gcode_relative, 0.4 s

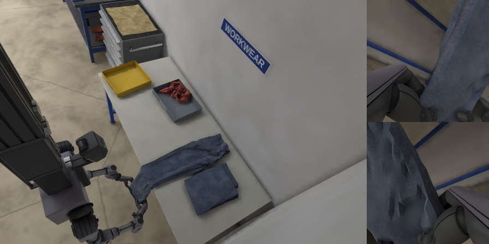R 385 -60 557, -2 94 -35, 100 0 -6, 13, tips 15 33 124, 22 61 125, 5 62 125, -12 56 122, -30 57 109. L 370 33 560, 6 -94 -34, -99 -8 6, 0, tips 15 -34 125, 21 -50 125, 5 -49 126, -11 -48 122, -36 -86 110. Base. Camera 183 -548 2415, 39 43 -81, 86 -48 16

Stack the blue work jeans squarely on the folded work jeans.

T1 G91 G1 X0.0 Y0.0 Z0.0 A0.0 B0.0 C0.0 S0.0
T1 M100 (thumb) 1.4 19.5 -6.7
T1 M100 (index) -1.0 -9.5 -2.9
T1 M100 (middle) 0.0 -6.0 -0.8
T2 G91 G1 X0.0 Y0.0 Z0.0 A0.0 B0.0 C0.0 S0.5
